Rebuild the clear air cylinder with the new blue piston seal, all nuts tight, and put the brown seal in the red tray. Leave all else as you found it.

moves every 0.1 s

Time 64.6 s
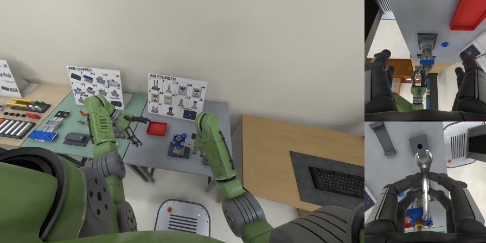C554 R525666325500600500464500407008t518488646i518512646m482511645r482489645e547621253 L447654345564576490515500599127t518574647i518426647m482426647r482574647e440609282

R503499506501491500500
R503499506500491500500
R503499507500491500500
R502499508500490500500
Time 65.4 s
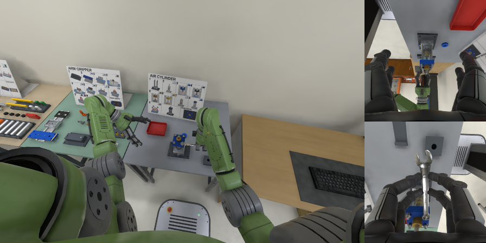C554 R527666332500600500492500400008t518488646i518512646m482511645r482489645e546619258 L447654345564576490515500599127t518574647i518426647m482426647r482574647e440608282

R501499507500491500500
R501499507500491500500t501532480
R500499507501491501500
R500499507501491501500
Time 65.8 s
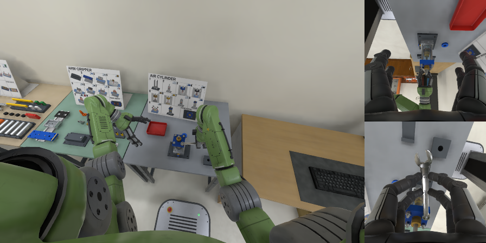C554 R527666335500600500504500400008t518488646i518512646m482511645r482489645e545618261 L447654345564576490515500599127t518574647i518426647m482426647r482574647e440609282

R500499507501491500500
R500499507500491500500
R500499507500491500500
R500499507500491500500
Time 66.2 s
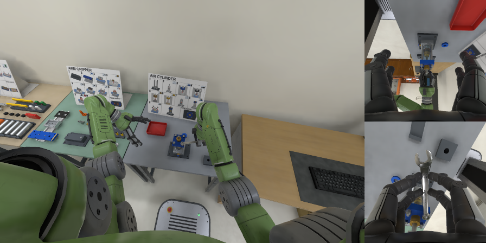C554 R526666338499600500519500402008t519488646i518512646m482511645r482489645e545617264 L447654345564576490515500599127t518574647i518426647m482426647r482574647e440609282

R499499507501491500500
R499499507501491500500
R499499506500492500500
R500499503500495500500
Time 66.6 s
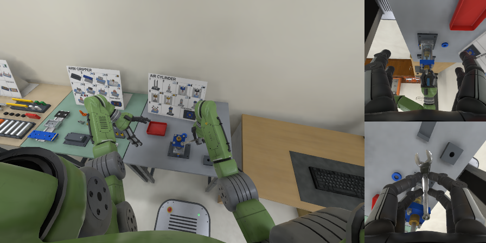C554 R526666341500600500532500405008t519488646i518512646m482511645r482489645e544616267 L447654345564576490515500599127t518574647i518426647m482426647r482574647e440608282

hold
hold
R502499498500502501500
R502499496500504501500
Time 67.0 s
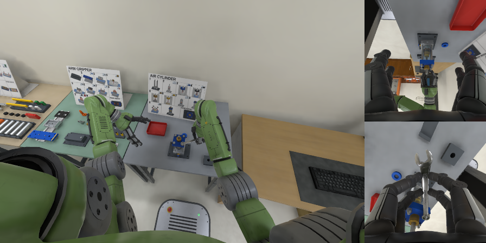C554 R526666342499600500532500405008t519488646i518512646m482511645r482489645e544616267 L447654345564576490515500599127t518574647i518426647m482426647r482574647e440608282

hold
R501498498
R501497499
R501496499
